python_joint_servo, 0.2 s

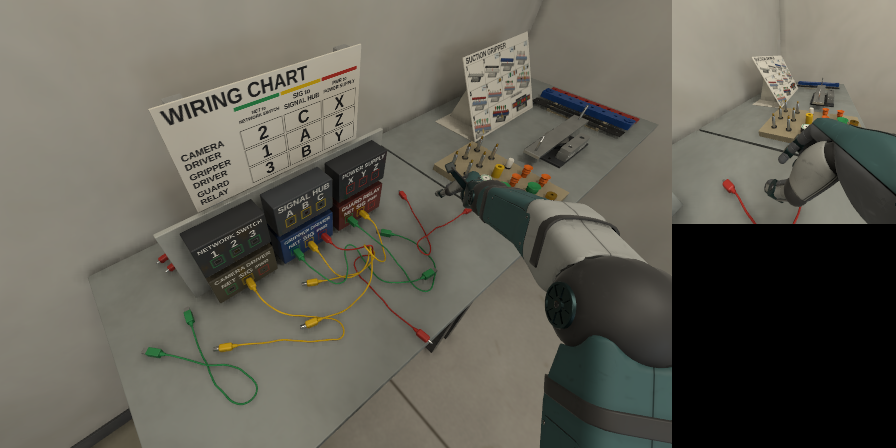R joints -43 46 78 3 56, 597 552 130, -2 66 -75, 100 3 -1, 16, tips 15 25 124, 15 69 126, 6 43 74. Torso joints 598. Base. Head 53 49. Camera -13 235 698, 40 52 -75, 79 -61 0
arm.servo_j([-0.752, 0.802, 1.354, 0.057, 0.981])
arm.gripper.move(0.016)
arm.move_thumb(0.015, 0.025, 0.124)
arm.move_index(0.015, 0.069, 0.126)
arm.move_middle(0.006, 0.043, 0.074)
torso.move(0.598)
base.move(0.000, 0.000, 0.000)
head.move(0.918, 0.849)

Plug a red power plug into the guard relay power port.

arm.servo_j([-0.788, 0.928, 1.222, 0.025, 1.025])
arm.move_thumb(0.016, 0.025, 0.124)
arm.move_index(0.016, 0.068, 0.126)
arm.move_middle(0.007, 0.043, 0.074)
